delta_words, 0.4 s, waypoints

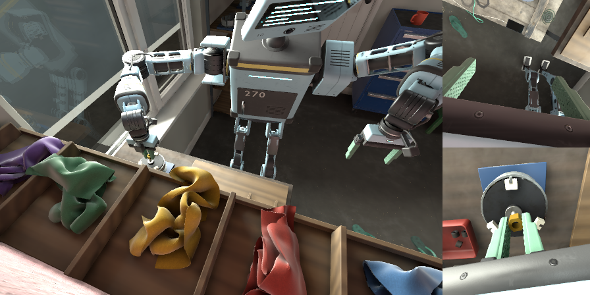R -317 734 575, 0 100 0, 98 0 -19, 18. L 477 563 431, 0 100 0, -98 0 18, 110. Base. Camera 1685, -1 76 65, 100 1 0

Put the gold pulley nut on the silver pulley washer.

R left 4 down 5 tipaway 0 close 5 L near 1 B499500499
